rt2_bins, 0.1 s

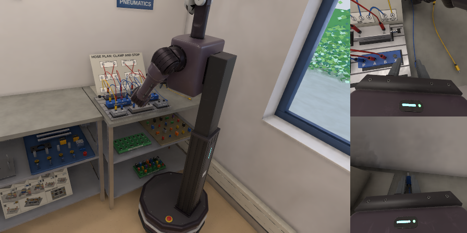R 711 -414 868, 81 -10 -57, -12 -99 -1, 13. L 362 -211 969, 48 -32 -82, -55 -83 0, 40. Base. Camera -481 1031 1612, 43 -75 -51, -82 -56 14

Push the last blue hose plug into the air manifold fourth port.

0 126 125 136 131 128 126 239 128 128 128 128 128 128 162 128 128 128
